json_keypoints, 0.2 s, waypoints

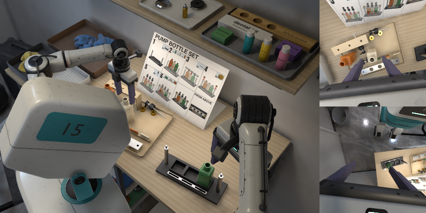R 395 -194 470, 0 0 -100, 0 100 0, 128. L 430 477 161, 0 0 -100, 22 -98 0, 72. Base. Camera 16 -464 1226, 35 57 -74, 84 -54 -1
{"right": {"points": [395.5, -194.6, 589.6, 395.4, -268.5, 469.5, 395.6, -120.5, 469.6]}, "left": {"points": [429.7, 476.8, 281.5, 440.1, 432.1, 161.3, 419.6, 522.1, 161.6]}, "base": [0.0, 0.0, 0.000]}

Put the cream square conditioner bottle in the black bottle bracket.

{"left": {"points": [427.1, 478.3, 265.5, 437.1, 433.5, 145.3, 417.4, 523.7, 145.6]}, "base": [0.1, 0.0, 0.000]}
